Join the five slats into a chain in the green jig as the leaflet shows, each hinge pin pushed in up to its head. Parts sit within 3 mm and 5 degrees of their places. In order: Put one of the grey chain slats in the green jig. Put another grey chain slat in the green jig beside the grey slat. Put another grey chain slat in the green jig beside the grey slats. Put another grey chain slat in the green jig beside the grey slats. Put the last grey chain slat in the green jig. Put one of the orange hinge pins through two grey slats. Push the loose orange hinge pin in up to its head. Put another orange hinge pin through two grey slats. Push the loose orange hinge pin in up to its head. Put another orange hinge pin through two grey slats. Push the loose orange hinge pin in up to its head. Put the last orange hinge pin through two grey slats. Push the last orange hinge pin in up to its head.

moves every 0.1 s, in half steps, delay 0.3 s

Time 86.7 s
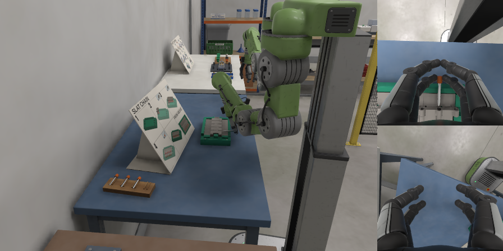C526 R584630684500600500531500405064t518460647i518540647m482540647r482460647e586588609 L556657564538593497491500400000t518507646i518494646m482488647r482512647e556616495

L492498497
L490498498
L490500498
L489498500
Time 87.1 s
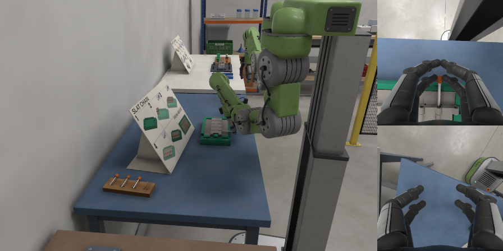C526 R584630684500600500531500405064t518460647i518540647m482540647r482460647e586588610 L554657565538592497491500400000t518507646i518494646m482488647r482512647e555615495

L489498500
L491498500
L495498498
hold
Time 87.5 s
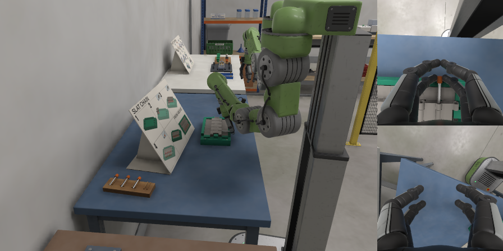C526 R584630684500600500531500405064t518460647i518540647m482540647r482460647e586588610 L552657565538592497491500400000t518507646i518494646m482488647r482512647e554614495

hold
L501500497
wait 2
Li500502499
Lt500502500i500499500m500504499r500497499
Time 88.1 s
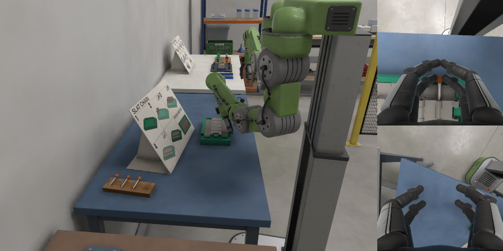C526 R584630684500600500531500405064t518460647i518540647m482540647r482460647e586588610 L551658565538592497491500400000t518507646i518494646m482488647r482512647e554614496

Lt500507500i500493500m500499499r500502499
Lt500509501i500491501m500496500r500504500
Lr500504500
Lm500497500r500503500
hold
Li500499500
